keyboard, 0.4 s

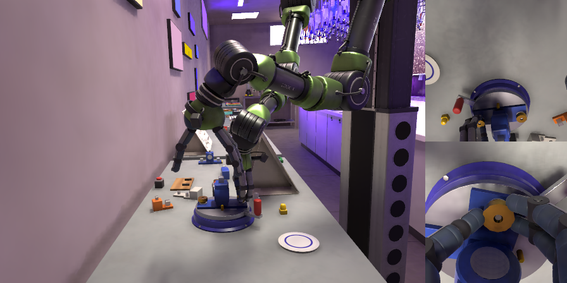R 76 341 926, 0 100 0, 26 0 -97, 20, tips 0 -18 146, 12 17 147, -12 19 147. L -21 182 683, 0 100 0, -96 0 28, 126, tips 0 75 145, 12 -74 147, -12 -74 147. Base. Camera 415, -1 18 98, 100 4 0

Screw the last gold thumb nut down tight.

R> d1 e16 x15 thumb 0 2 -1 index 0 -2 -1 middle 0 -1 -1
